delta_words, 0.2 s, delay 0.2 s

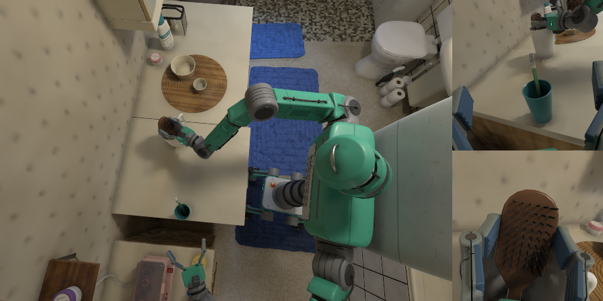R -268 921 365, -86 2 52, 52 1 86, 58. L -149 880 -135, -33 6 94, 95 0 33, 116. Camera 1091, 0 97 26, 100 0 0

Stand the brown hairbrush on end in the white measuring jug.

R near 1 tipaway 0 open 25 L right 0
